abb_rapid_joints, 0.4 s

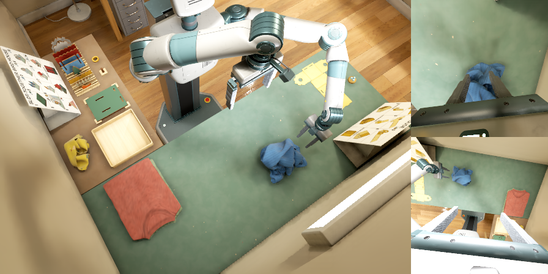R joints 149 9 -111 56 -36 115 -132, 518 -71 712, 0 0 -100, 0 -100 0, 128. L joints 101 42 -120 85 -70 61 -55, 673 287 109, -1 -18 -98, 100 -1 0, 57. Torso joints 728. Base. Camera 794 -418 1452, -29 20 -94, 55 83 1
T_ROB_R: MoveAbsJ [149.0,9.1,-111.1,55.5,-36.0,115.4,-132.1], vmax, fine, tool0;
T_ROB_R: g_MoveTo 128.0;
T_ROB_L: MoveAbsJ [100.5,41.9,-120.4,85.0,-70.1,61.5,-55.5], vmax, fine, tool0;
T_ROB_L: g_MoveTo 56.9;
Set_torso [728.3];
Set_base [0.0,0.0,0.0];

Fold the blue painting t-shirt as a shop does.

T_ROB_L: MoveAbsJ [92.6,47.9,-113.0,81.9,-60.3,57.6,-68.8], vmax, fine, tool0;
